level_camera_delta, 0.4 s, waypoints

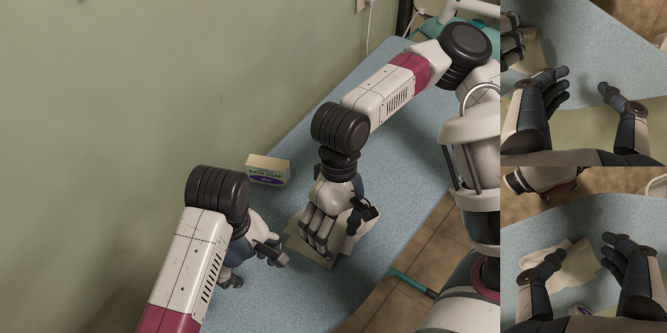R 63 832 527, -5 97 -24, -82 -17 -54, 55, tips 0 -37 145, 23 36 147, 0 35 147, -23 36 147. L -91 790 453, 7 99 8, -65 11 -75, 44, tips 0 32 145, 23 -30 147, 0 -30 147, -23 -30 147. Camera 1796, -9 76 65, 99 11 0

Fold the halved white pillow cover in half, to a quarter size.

R505484504508475495515t500493500i500506500m500507500r500506500 L500500500500500500501t500500500i500500500m500500500r500500500
